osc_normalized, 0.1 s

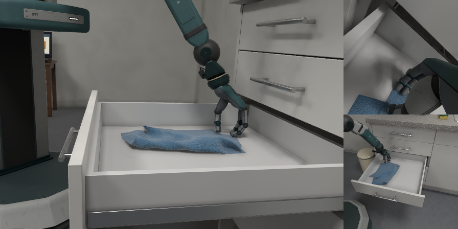R 643 262 491, -11 -14 -98, 85 49 -17, 28, tips 15 25 124, 21 67 125, 4 68 125. Camera 972 -556 738, -53 82 -23, 83 55 5

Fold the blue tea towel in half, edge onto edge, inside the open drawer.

[-0.024, 0.020, -0.006, 0.008, -0.002, 0.018, 0.39, 0.000, 0.000, 0.000, 0.003, 0.006, 0.002, 0.000, 0.000, 0.000]
